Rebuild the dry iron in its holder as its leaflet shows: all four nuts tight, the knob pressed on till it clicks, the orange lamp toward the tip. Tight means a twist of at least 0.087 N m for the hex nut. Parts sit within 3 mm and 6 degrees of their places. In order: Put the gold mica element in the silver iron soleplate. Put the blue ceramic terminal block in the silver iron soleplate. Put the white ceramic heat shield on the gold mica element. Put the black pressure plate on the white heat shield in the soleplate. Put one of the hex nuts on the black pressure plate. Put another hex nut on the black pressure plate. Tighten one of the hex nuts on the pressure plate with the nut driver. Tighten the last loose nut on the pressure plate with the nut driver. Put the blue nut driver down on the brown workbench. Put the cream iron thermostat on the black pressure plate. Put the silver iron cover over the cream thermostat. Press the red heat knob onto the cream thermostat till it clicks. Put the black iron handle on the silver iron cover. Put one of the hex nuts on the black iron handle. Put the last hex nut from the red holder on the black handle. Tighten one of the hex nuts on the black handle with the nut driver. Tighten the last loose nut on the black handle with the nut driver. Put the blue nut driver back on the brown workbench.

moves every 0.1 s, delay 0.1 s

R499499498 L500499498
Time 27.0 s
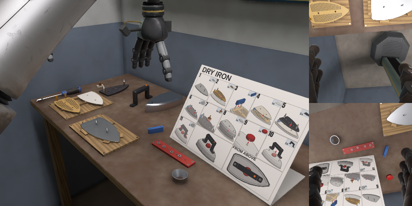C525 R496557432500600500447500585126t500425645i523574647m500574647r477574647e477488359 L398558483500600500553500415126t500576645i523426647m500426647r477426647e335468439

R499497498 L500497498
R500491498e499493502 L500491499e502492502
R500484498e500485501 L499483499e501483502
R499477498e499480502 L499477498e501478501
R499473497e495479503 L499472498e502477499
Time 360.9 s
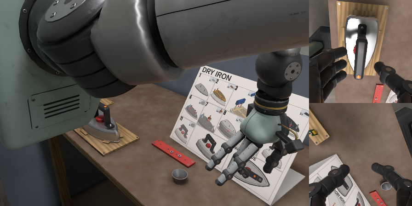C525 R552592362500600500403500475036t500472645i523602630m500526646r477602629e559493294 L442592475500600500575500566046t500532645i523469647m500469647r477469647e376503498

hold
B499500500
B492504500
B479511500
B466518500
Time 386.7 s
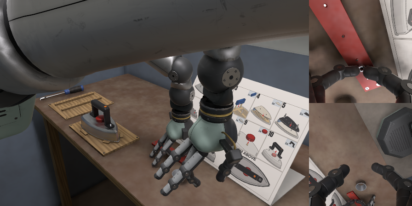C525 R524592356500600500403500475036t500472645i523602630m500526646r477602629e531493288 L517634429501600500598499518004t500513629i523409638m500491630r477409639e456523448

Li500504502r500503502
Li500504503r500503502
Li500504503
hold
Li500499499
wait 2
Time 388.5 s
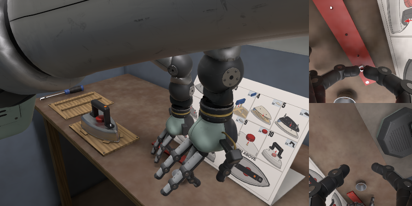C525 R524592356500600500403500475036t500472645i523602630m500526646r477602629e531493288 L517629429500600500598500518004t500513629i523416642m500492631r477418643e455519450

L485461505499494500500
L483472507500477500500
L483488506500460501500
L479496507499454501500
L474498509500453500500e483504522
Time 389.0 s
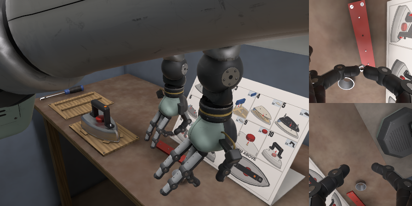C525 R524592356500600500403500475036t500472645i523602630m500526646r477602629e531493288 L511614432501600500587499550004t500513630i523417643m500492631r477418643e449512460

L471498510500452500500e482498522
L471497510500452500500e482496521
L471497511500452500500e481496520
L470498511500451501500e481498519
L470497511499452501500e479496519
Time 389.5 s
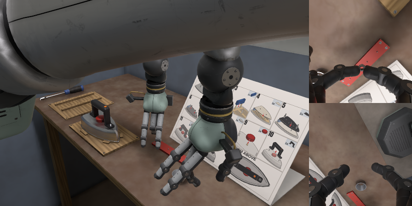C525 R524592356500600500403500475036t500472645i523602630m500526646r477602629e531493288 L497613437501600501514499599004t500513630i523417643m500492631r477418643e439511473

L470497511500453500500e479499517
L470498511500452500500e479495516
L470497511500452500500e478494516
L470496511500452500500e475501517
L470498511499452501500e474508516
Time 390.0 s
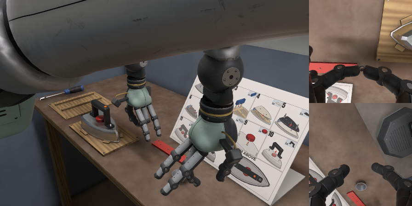C525 R524592356500600500403500475036t500472645i523602630m500526646r477602629e531493288 L481612444501600501431500572004t500513630i523417643m500492631r477418643e427509482

L471498512499451501500e475500514
L472498512500453500500e476494512
L473498511500454500500e476498511
L476499511500457501500
L478500515500463501500
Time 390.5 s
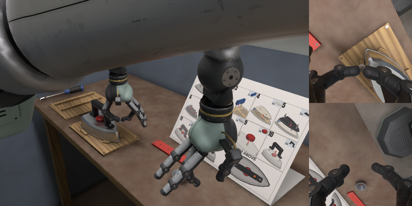C525 R524592356500600500403500475036t500472645i523602630m500526646r477602629e531493288 L466611450500600500400500491004t500513630i523417643m500492631r477418643e413509490

L480502517500470500500
L485501514500477500500
L489501510500484500500
L494501505501492500500
hold
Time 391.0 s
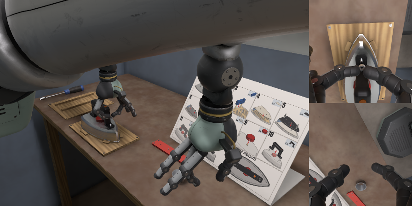C525 R524592356500600500403500475036t500472645i523602630m500526646r477602629e531492288 L457612458499600500419499441004t500513630i523417643m500492631r477418643e401512495

L499500499500500500500
hold
hold
L498504501500500501500
L497509501499500502500
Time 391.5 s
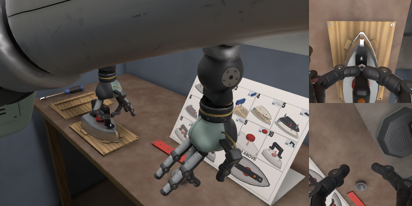C525 R524592356500600500403500475036t500472645i523602630m500526646r477602629e531492288 L457612458499600500420500440004t500513630i523417643m500492631r477418643e400512495

L498510501499500502500
L499507501e504501499
L499504500
hold
hold
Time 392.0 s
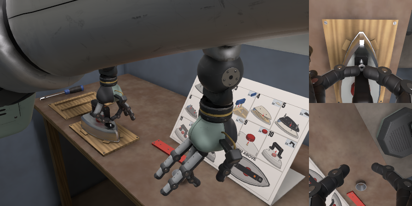C525 R524592356500600500403500475036t500472645i523602630m500526646r477602629e531493288 L456616459497600499420497440004t500513630i523417643m500492631r477418643e402514495

hold
L498501500
L498503501
L498504500
L499504499
L499504499
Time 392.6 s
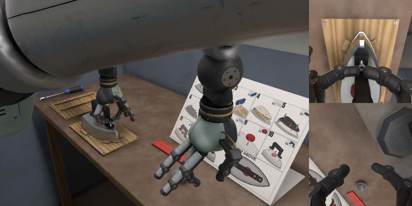C525 R524592356500600500403500475036t500472645i523602630m500526646r477602629e531493288 L456618459497600499420497440004t500513630i523417643m500492631r477418643e402514495

L499503500
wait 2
L499500499
Lt500497498m500505498
Lt500499499m500502499
Lt500501500m500499500
hold
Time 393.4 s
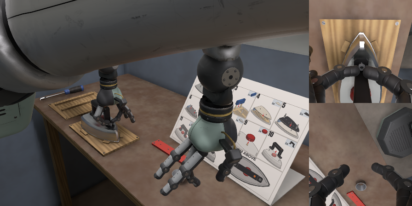C525 R524592356500600500403500475036t500472645i523602630m500526646r477602629e531493288 L456619459497600499420497440005t500513629i523417643m500491631r477418643e402515494

Lt500502500m500499500
Lt500502500m500498500
Lt500504500m500496500
Lt500506500i500493496m500492500r500493496
Lt500508500i500487492m500491500r500487492
Lt500505500i500487491r500487492
Li500488491r500488492
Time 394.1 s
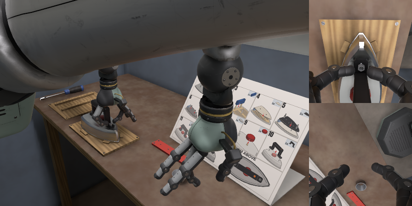C525 R524592356500600500403500475036t500472645i523602630m500526646r477602629e531493288 L456619459497600499420497440020t500520629i523409638m500483631r477410638e402515494

Li500491493r500491493
Lr500494495
Lr500496497
L499499499i500499499
L500494499r500499499
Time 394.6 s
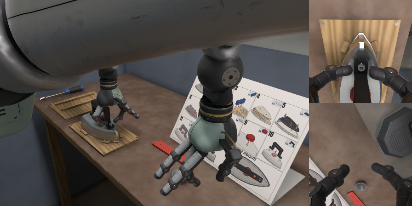C525 R524592356500600500403500475036t500472645i523602630m500526646r477602629e531493288 L456619459497600499420497440024t500522629i523398630m500480631r477398630e402515494

L501488498
L504481495501500499500r500498498
L506477491
L507479489500500498500
L506485491500500498500
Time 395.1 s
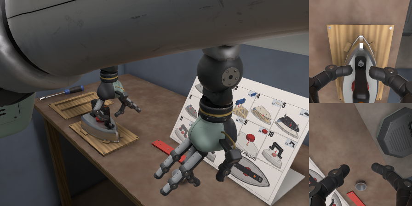C525 R524592356500600500403500475036t500472645i523602630m500526646r477602629e531493288 L459611456498600500420499440024t500522629i523397629m500480631r477399631e404512494

L502493495
L500497498
hold
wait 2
Lt500506506m500494506
Lt500522516m500477515
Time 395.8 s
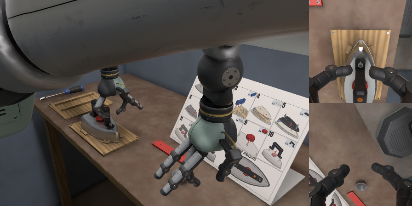C525 R524592356500600500403500475036t500472645i523602630m500526646r477602629e531493288 L460608454500600500420500440024t500522629i523397629m500480631r477399631e405510494

Lt500537517m500458516
Lt500546510m500454509
Lt500534502
Lt500521498m500484498
Lt500509498
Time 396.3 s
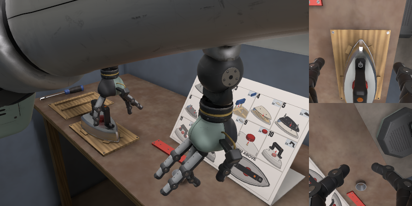C525 R524592356500600500403500475036t500472645i523602630m500526646r477602629e531493288 L460608454500600500420500440123t500569647i523397629m500429647r477399631e405510494

hold
L499498500e502495499
L500488500e502483498
L499477502t500499500m500502500r500499499e498475498
L494468509501502499500t500495500m500505500e489467498
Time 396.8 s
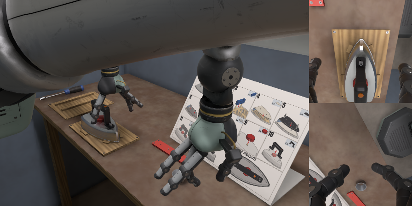C525 R524592356500600500403500475036t500472645i523602630m500526646r477602629e531493288 L460605454500600500420500440126t500575645i523397629m500426647r477399630e405507493

L489466519500506500500t500492500m500508500e479468500
L484478530500518500500t500490499m500510500r500498498e470480503
L481491540500530500500t500490499m500510500e466492505
L479499546500533500500t500492499m500511499e465499505
L478501548500532500500t500493500m500511500
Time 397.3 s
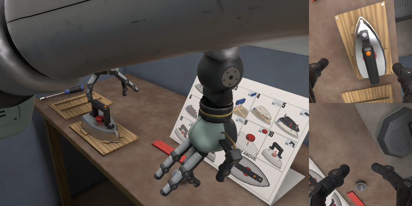C525 R524592356500600500403500475036t500472645i523602630m500526646r477602629e531493288 L454593470501600500405501468106t500563645i523397629m500440647r477400631e392494494

L478500549500532500500t500494500m500511500
L478500549500532501500t500493500m500511500
L478499548501532500500t500493500m500511500
L477500549501532500500t500492500m500512500
L477500549501532500500t500491500m500511500
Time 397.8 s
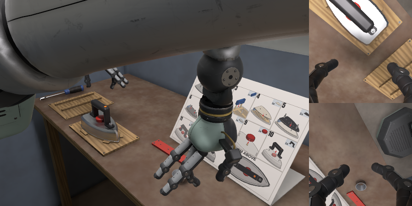C525 R524592356500600500403500475036t500472645i523602630m500526646r477602629e531493288 L442594497501600499404501528080t500554645i523397629m500456647r477400631e374496496

L477500549501532500500t500491500m500505500
L477498548501532500500t500491500m500504500
L478497547500532500500t500491500e499496499
L480499544500535500500t500491500e504497500
L483504541501535500500t500501500e508504502
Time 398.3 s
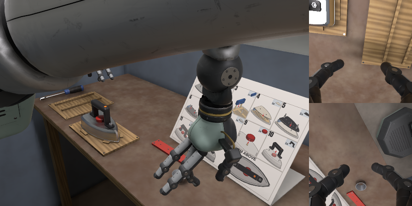C525 R524592356500600500403500475036t500472645i523602630m500526646r477602629e531493288 L431593524501600498437502578060t500542645i523397629m500465647r477400631e367496496

L486518530501522500500t500493499i500502502m500514498r500499499e507516504
L489530520501508500500t500499500i500500499m500501500r500498498
L493529510t500495499
L498521503t500497500r500496496e503515502
L500510499i500496497e502513502
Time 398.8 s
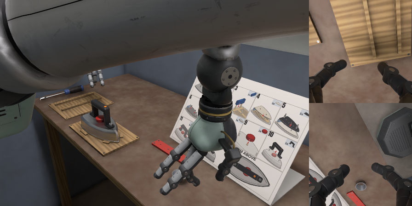C525 R524592356500600500403500475036t500472645i523602630m500526646r477602629e531493288 L425605537500600499460501592052t500538645i523400632m500468647r477401632e370503497

Li500496496e501506501
Lr500497498
L499500498i500499499
Lr500497497
hold
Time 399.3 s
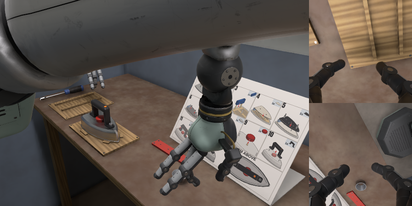C525 R524592356500600500403500475036t500472645i523602630m500526646r477602629e531493288 L425607537500600499460501592051t500536645i523397629m500467647r477399630e369506497

L500499498r500499499
hold
L500499498
hold
hold
hold
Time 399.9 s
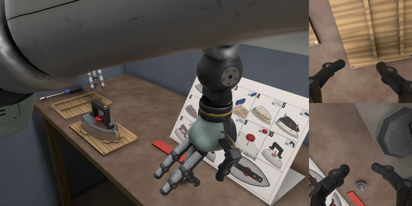C525 R524592356500600500403500475036t500472645i523602630m500526646r477602629e531493288 L425607536500600499460501592051t500536645i523397629m500467647r477397629e369506497

B500504503
B502515511
B504530522
B505544532
B505551537
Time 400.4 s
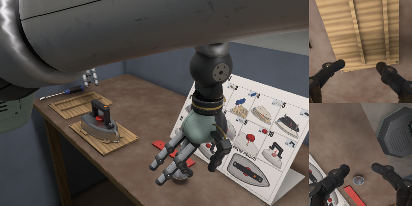C525 R520593368500600501404500470036t500472645i523602630m500526646r477602629e529493298 L413606543500600500456500590051t500535645i523397629m500466647r477397629e361506502

B506553539
B505548535
B504538528
B502523517
B501508507
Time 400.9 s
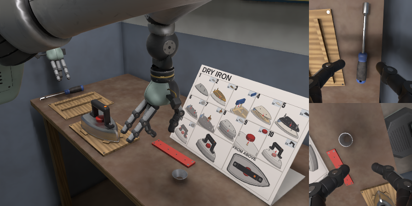C525 R501592405501600500409501459036t500472645i523602630m500526646r477602629e520493336 L373608565501600499445502583051t500536645i523397629m500466647r477397629e327506516

hold
hold
hold
L496502502500500500500
hold
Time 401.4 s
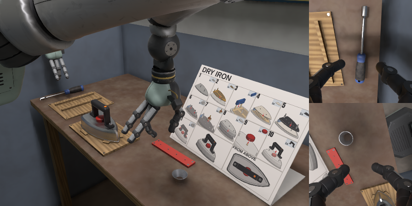C525 R502592404500600500409500458036t500472645i523602630m500526646r477602629e520493339 L373607565500600499444501583051t500536645i523397629m500466647r477397629e324506517

hold
hold
hold
L507503503
L514509509499500499500
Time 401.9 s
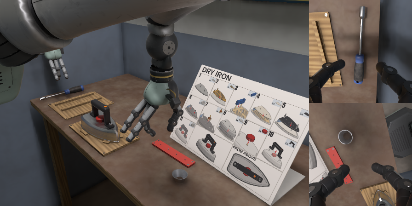C525 R501592405500600500409500458036t500472645i523602630m500526646r477602629e520493340 L373607565500600500444501583051t500536645i523397629m500466647r477397629e324506517

L521514514498499499500
L526517517498499499500
L529517518499499498500
L528517519499499498500
L524518517499499499500
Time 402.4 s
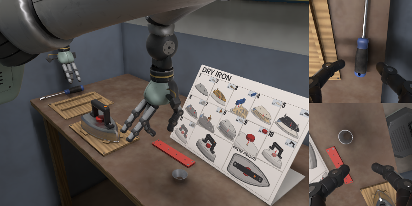C525 R501592405500600500409500458036t500472645i523602630m500526646r477602629e520493340 L386616574503600496443505582051t500536645i523397629m500466647r477397629e343512520

L522520514499500499500
L514520509500500499500
L505517503
L499515500
L499514499
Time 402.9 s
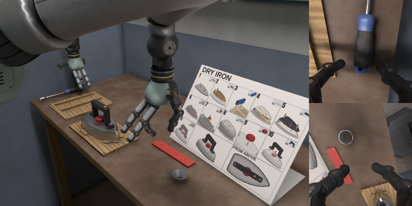C525 R502592405500600500409500458036t500472645i523602630m500526646r477602629e520493339 L394627580504600494443507582051t500536645i523397629m500466647r477397629e364525518

L499510499
L499506499e510512496
L499503498
hold
hold
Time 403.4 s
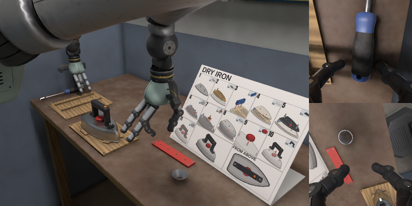C525 R501592405500600500409500458036t500472645i523602630m500526646r477602629e520493339 L394632580504600495443507582051t500536645i523397629m500466647r477397629e368530517

Lt500498500m500502500
Lt500495500m500505500
Lt500491500m500509500
Lt500489500m500511500
Lt500488500m500512500
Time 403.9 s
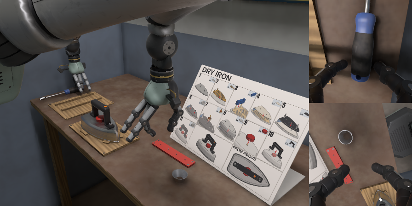C525 R501592405500600500409500458036t500472645i523602630m500526646r477602629e520493339 L394631580504600495443507582040t500530645i523397629m500472647r477397629e367530517

Lt500497499m500503499
Lt500496499i500504504m500506498r500504504
Lt500495498i500506505m500509497r500506505
Li500506505r500506505
Lt500493498i500506505m500509497r500506505
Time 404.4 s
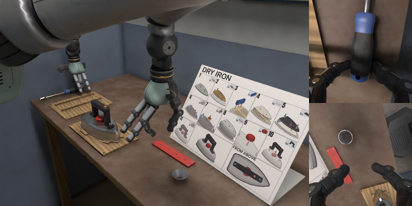C525 R501592405500600500409500458036t500472645i523602630m500526646r477602629e520493339 L394631580504600495443507582029t500525645i523401633m500479646r477401633e367530517

Li500506505r500506505
Lt500493498i500506505r500507505
Li500506504m500509498r500506504
hold
Li500503502r500505503
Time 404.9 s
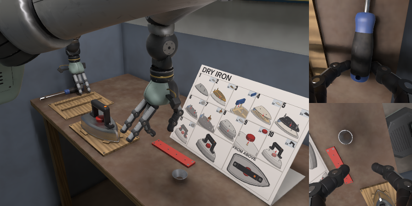C525 R501592405500600500409500458036t500472645i523602630m500526646r477602629e520493339 L394631580504600495443507582029t500525645i523410639m500479646r477410639e367530517

Li500504503r500505503
L498498497
Li500502501r500504502
Li500498499
hold
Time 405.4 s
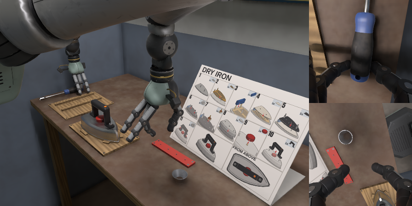C525 R501592405500600500409500458036t500472645i523602630m500526646r477602629e520493339 L394631580504600495443507582028t500525645i523415642m500479646r477416643e366530517

Lr500503501
hold
Lr500503501
Lr500503501
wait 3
L499497498
L499496498
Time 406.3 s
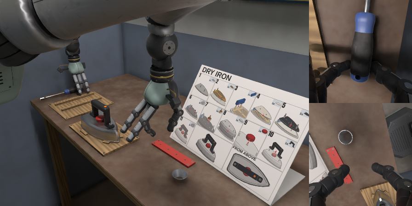C525 R501592405500600500409500458036t500472645i523602630m500526646r477602629e520493339 L394631580504600495443507582028t500525645i523412641m500479646r477422645e367530517

L499495498501500501500
L500494497
L500491497502500501500
L499488498502500501500
L499483498502500501500
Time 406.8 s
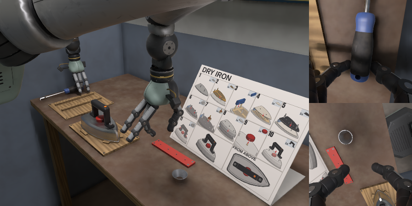C525 R501592405500600500409500458036t500472645i523602630m500526646r477602629e520493339 L394629580503600496443504582028t500525645i523412641m500479646r477422645e364527518

L499479497502500502500
L499474498
L499470498501500501500
L499466498
L498465498
